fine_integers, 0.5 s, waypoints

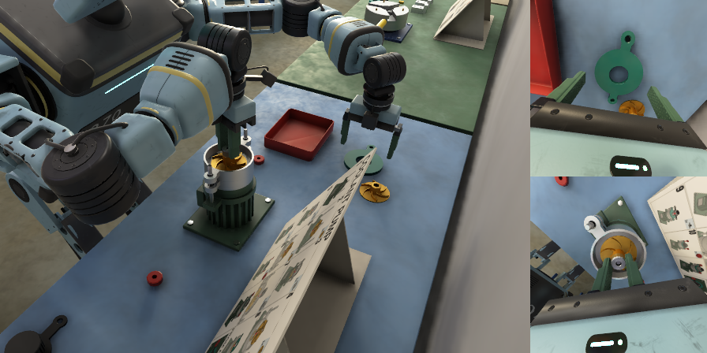R 414 -25 189, 1 0 -100, 93 -36 0, 24. L 612 307 57, -1 0 -100, 100 1 -1, 110. Base. Camera 793 -614 707, -34 68 -65, 88 47 3
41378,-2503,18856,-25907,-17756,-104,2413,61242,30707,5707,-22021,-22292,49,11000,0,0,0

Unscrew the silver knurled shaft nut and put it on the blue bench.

41374,-2496,18956,-12662,-28840,-41,0,61226,30719,5671,-22020,-22291,53,11000,0,-13,0
